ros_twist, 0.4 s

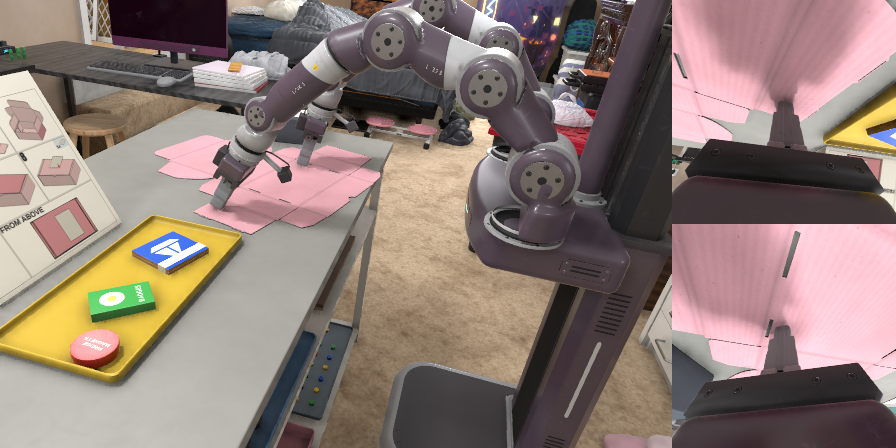R 569 -160 818, 24 6 -97, -26 97 0, 0. L 644 153 820, 45 1 -89, -4 100 -1, 0. Base. Camera 200 980 1283, 20 -86 -47, -96 -27 10

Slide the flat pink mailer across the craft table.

right_twist: {linear: {x: -0.023, y: 0.001, z: 0.002}, angular: {x: -0.01, y: 0.02, z: 0.11}}
right_gripper: {position: 0.000}
left_twist: {linear: {x: -0.051, y: 0.009, z: 0.004}, angular: {x: -0.01, y: 0.17, z: 0.13}}
left_gripper: {position: 0.000}
cmd_vel: {linear: {x: 0.000, y: 0.000}, angular: {z: 0.000}}
